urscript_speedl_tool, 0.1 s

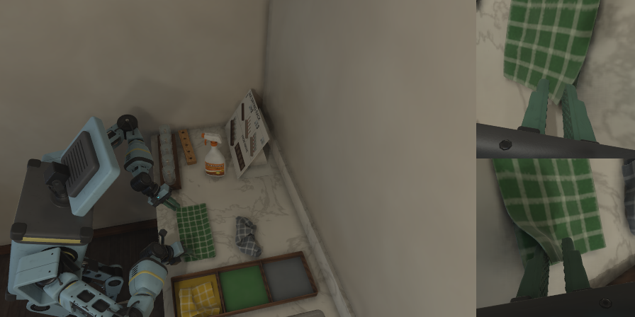R -204 1355 775, 52 72 45, 75 -65 17, 16. L -283 1355 1014, 66 74 -10, -74 64 -18, 16. Base. Camera 1396, 1 71 70, 100 -1 0

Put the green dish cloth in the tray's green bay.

speedl(in_tool([0.026, -0.025, -0.089, 0.00, 0.00, 0.00]), a=5) # right
rq_move(219) # right
speedl(in_tool([0.028, -0.049, -0.099, -0.08, -0.14, -0.55]), a=5) # left
rq_move(217) # left
set_base([0.000, 0.000, 0.00])
